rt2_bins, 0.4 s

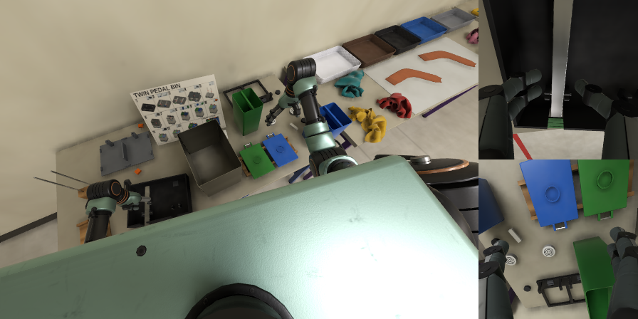R 518 -342 242, 0 0 -100, 0 100 0, 126, tips 0 -75 146, 12 74 147, -12 74 147. L 351 386 62, -3 1 -100, -5 -100 -1, 43, tips 0 30 145, 12 -29 147, -12 -29 147. Base. Camera 112 -16 831, 40 -11 -91, -27 -96 0

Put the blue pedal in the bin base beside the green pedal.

0 128 128 128 128 128 128 0 128 128 128 128 128 128 128 128 128 122 168 155 127 123 138 167 128 128 128 128 128 128 128 128 128 128 128 128
